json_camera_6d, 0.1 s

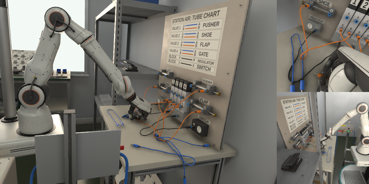R -4 172 1169, -16 86 48, 94 -3 35, 0, tips 24 53 154, 26 77 156, 9 63 90, -15 60 80, -31 60 73. Base. Camera 1311, 8 -97 -24
{"arm": {"position": [-0.004, 0.172, 1.169], "rotation": [-0.316, -0.508, 0.801, 0.935, -0.025, 0.353], "gripper": 0.000, "thumb": [0.024, 0.053, 0.154], "index": [0.026, 0.077, 0.156], "middle": [0.009, 0.063, 0.090], "ring": [-0.015, 0.060, 0.080], "little": [-0.031, 0.060, 0.073]}, "base": [0.000, 0.000, 0.000]}

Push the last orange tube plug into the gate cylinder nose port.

{"arm": {"position": [-0.016, 0.152, 1.163], "rotation": [-0.293, -0.534, 0.793, 0.941, -0.012, 0.340], "gripper": 0.000, "thumb": [0.027, 0.066, 0.147], "index": [0.029, 0.064, 0.149], "middle": [0.009, 0.063, 0.089], "ring": [-0.015, 0.061, 0.079], "little": [-0.030, 0.059, 0.073]}, "base": [0.000, 0.000, 0.000]}
